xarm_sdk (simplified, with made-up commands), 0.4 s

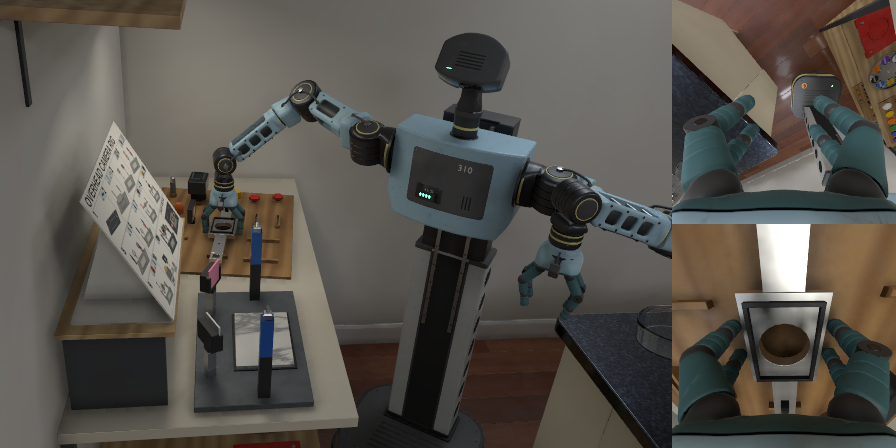R 82 -678 32, 0 -1 -100, 50 -87 1, 89, tips 19 -52 131, 19 53 131, -19 53 132, -19 -52 131. L 360 300 300, 0 0 -100, 0 -100 0, 60, tips 19 38 131, 19 -38 131, -19 -37 131, -19 38 131. Base. Camera 1510 353 978, -81 -37 -46, -46 89 9
right.set_servo_cartesian([81.8, -677.5, 31.9, 179.7, 0.2, 29.8])
right.set_gripper_position(675)
right.move_thumb(18.7, -52.3, 131.1)
right.move_index(18.6, 52.6, 131.1)
right.move_middle(-18.6, 53.3, 131.5)
right.move_ring(-18.6, -52.5, 130.9)
left.set_servo_cartesian([360.3, 299.6, 300.0, 179.9, 0.0, 0.0])
left.set_gripper_position(458)
left.move_thumb(18.6, 38.4, 130.8)
left.move_index(18.6, -38.0, 131.0)
left.move_middle(-18.6, -37.4, 131.2)
left.move_ring(-18.6, 37.6, 131.0)
base.move(0.0, 0.0, 0.0)

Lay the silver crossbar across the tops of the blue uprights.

right.set_servo_cartesian([81.6, -677.5, 32.1, 179.7, 0.2, 29.8])
right.set_gripper_position(539)
right.move_thumb(18.7, -42.6, 131.1)
right.move_index(18.6, 43.5, 131.1)
right.move_middle(-18.6, 46.6, 131.5)
right.move_ring(-18.6, -41.7, 130.9)
left.set_servo_cartesian([360.3, 299.7, 300.0, 179.9, 0.0, 0.0])
left.set_gripper_position(459)
left.move_thumb(18.6, 38.7, 130.8)
left.move_index(18.6, -37.3, 130.5)
left.move_middle(-18.6, -37.7, 131.2)
left.move_ring(-18.6, 38.0, 131.0)
